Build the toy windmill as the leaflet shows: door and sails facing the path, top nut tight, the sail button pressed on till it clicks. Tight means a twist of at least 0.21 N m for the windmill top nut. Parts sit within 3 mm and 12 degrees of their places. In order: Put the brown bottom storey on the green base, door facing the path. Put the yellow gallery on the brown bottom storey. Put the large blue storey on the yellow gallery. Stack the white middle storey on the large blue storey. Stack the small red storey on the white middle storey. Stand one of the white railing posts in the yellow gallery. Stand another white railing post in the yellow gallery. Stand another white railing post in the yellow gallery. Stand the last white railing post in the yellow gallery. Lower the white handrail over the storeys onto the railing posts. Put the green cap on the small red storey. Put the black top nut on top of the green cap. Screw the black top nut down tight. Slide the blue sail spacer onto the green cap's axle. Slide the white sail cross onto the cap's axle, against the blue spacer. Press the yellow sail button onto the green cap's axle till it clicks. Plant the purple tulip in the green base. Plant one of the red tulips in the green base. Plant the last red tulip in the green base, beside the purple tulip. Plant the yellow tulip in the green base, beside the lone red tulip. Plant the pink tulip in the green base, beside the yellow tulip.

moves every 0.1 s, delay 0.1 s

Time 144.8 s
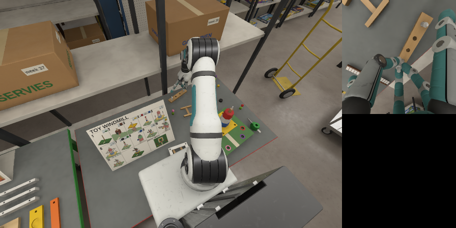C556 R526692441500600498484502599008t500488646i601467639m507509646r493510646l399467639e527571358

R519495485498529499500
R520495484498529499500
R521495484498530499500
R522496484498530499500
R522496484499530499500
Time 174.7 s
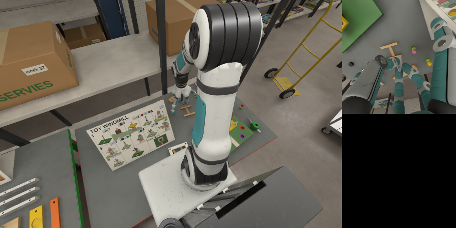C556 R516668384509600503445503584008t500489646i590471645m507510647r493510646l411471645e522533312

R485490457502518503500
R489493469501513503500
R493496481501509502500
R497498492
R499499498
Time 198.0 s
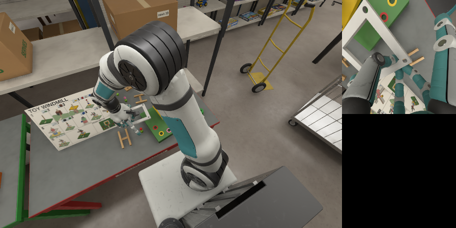C556 R444669355518598509410520462015t500483648i596469642m508512646r492513646l403468641e494538306

R545458524l500500499
R547461526501501498500l500501500
R549467530500500499500i498501501l501501500
R550478534499497501500l504501502
R548488537497494503500
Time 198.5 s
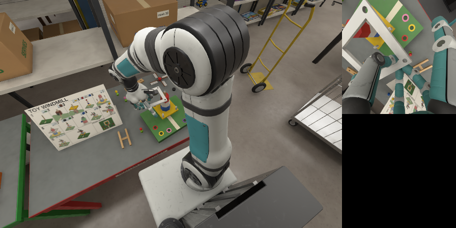C556 R468648369519598510410521462015t500483647i591470644m508512646r492513646l406470643e513530299

R536489530497491503500i499500500m500493498r500491497l504501502
R523488519498490503500
R511498508499493502500
R504510502
R501510500
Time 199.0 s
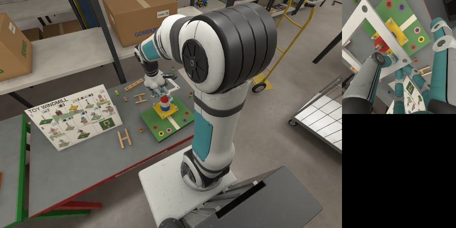C556 R484643382511599508415514449015t500483647i590471645m508512646r492512647l410471645e518530299

hold
Ri499500500m501492497
R501499499501500500500
R501499500
R501500499
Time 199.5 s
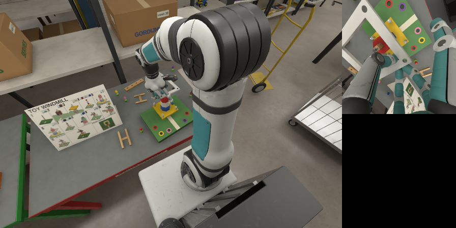C556 R484646382512599508416514448015t500483648i589471645m509512646r492512647l411471645e518530301

R501503497503499501500
R501508495506498503500
R502516495507498503500
R502523496506498502500
R501532498
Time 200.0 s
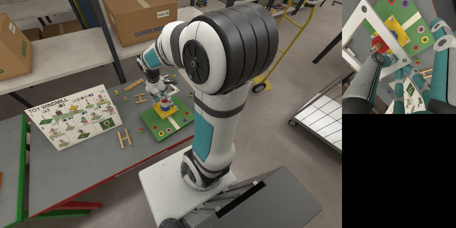C556 R484650381509598515416516448015t500483648i589471645m509512646r492512647l411471645e519530299

R501538499
R501541499
R501541498
R502537498t500512494m502493498r499492497
R502532499
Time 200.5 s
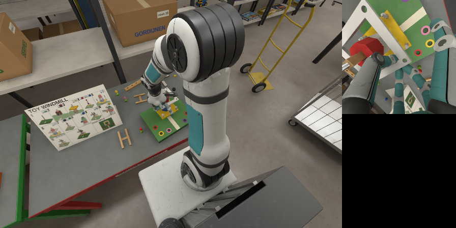C556 R484671380508598518417516447015t500483648i589471645m509512646r492512647l411471645e512533310

R502523500
R502514500
R501510500
R501509500
hold
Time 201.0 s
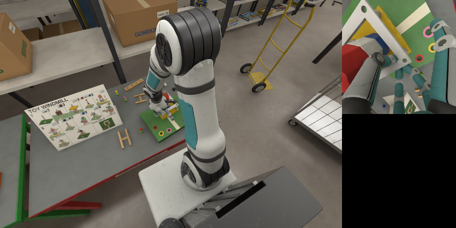C556 R484683380508598518417516447015t500483648i589471645m509512646r492512647l411471645e508538318

R501500500
hold
hold
R501499500
R501500502
R501500502500501501500
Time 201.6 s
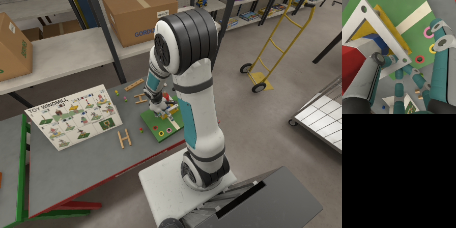C556 R484684380508598518417516447015t500483648i589471645m509512646r492512647l411471645e507538319

R501500502
hold
R501500500
R500501500
R500502500
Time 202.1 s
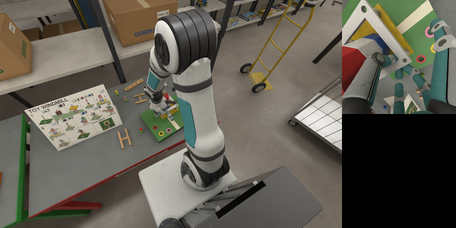C556 R484685381507598518416516448015t500483648i589471645m509512646r492512647l411471645e507539320

R501502500
R502502500
R502502500
R501502500
hold
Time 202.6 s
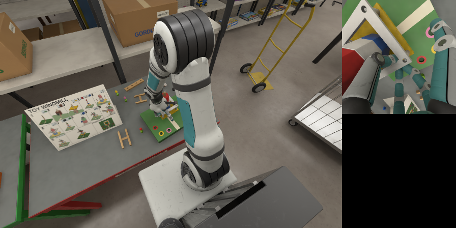C556 R484687381507598518416516448015t500483648i589471645m509512646r492512647l411471645e506540322

R501501499t501512493m501493497r498492497
R501501499
hold
hold
hold
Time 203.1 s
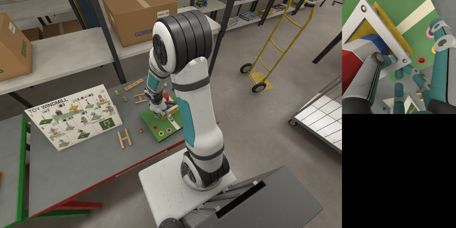C556 R484687381507598518416516448015t500483647i589471645m509512646r491512647l411471645e506540322

hold
Rt500506497m501497499r499496499
Rt500500501m500499500r500499500
Rt500499500m500501500r500501500
Rm501501500r499501500
Rt500500499
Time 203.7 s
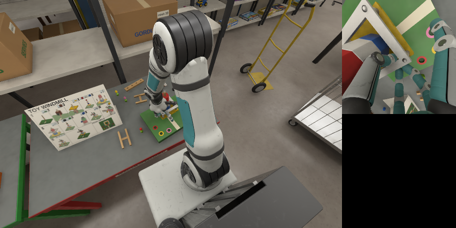C556 R484687381507598518416516448018t500480648i589471645m509513646r491513647l411471645e506540322

Rt500500499i502500499m502501500r498501500l498500499
Rt500496499m503503500r497504500
Rt500496499
Rt500498500i506498497r498503500l494498497
Rt500501500i511496494m501502500l487495492
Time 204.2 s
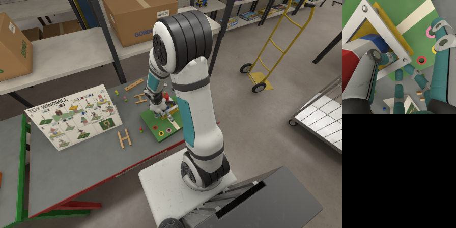C556 R484687381507598518416516448026t500477647i590471644m512515646r488517647l409471644e506540322

Ri516494490l487495492
Ri514495490l488496491
Ri511497492l491497492
Ri507498495l493498494
Ri504499497l495498495
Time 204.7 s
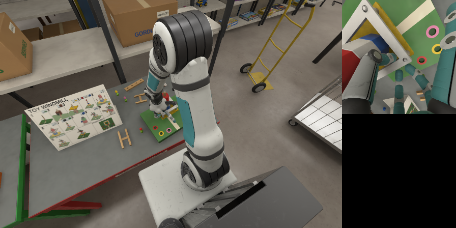C556 R484687381507598518416516448027t500478647i610464631m512517646r488518647l392465633e506540322

R501495499
R501488499l498500499
R501477495
R500466488
R503458486500498500500
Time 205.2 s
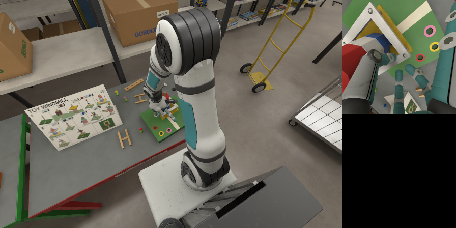C556 R483680380507598518416516448027t500478647i612463630m512517646r488518647l387463629e508538318

R510452488501494499500
R522452497502492499500t500497500m502503501r498502500
R536458509502494500500t500493500m504506501r496505500
R548475515500498501500t500491500m506508501r494508500
R556497515498502500500t500490500m507509500r493509500
